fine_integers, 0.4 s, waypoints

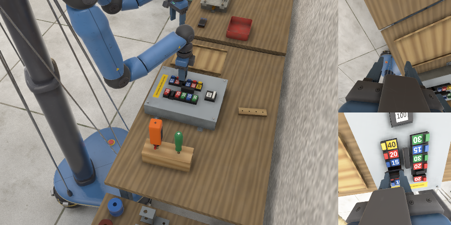R 445 -106 117, 0 0 -100, -64 -77 0, 27. L 553 217 166, 0 0 -100, 29 -96 0, 60. Base. Camera 8 -1027 1102, 24 59 -78, 93 -37 0
44491,-10620,11700,-29521,10678,-26,2672,55342,21696,16641,31070,4600,12,6014,0,0,0

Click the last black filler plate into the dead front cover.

44538,-10750,10305,-29606,10706,-14,0,55362,21679,16636,31072,4600,12,6014,-5,3,-1
